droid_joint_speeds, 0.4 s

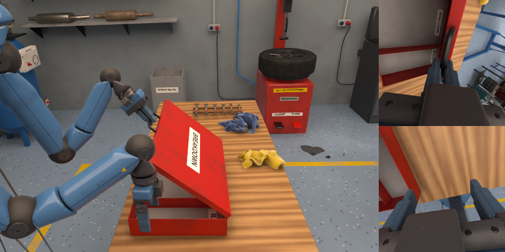R joints -30 30 84 0 -115 30, 527 47 229, 0 0 -100, 0 -100 0, 94. L joints 40 9 133 22 -109 68, 459 427 346, 60 4 -80, 79 6 60, 10. Torso joints 832. Base. Camera 737 -565 834, -12 88 -45, 99 11 -4

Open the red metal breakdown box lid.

[0.00, 0.00, 0.00, 0.00, 0.00, 0.00, 0.00, -0.14, 0.37, -0.18, 0.00, 0.02, 0.18, 0.92, 0.000, 0.000, 0.000, 0.000]
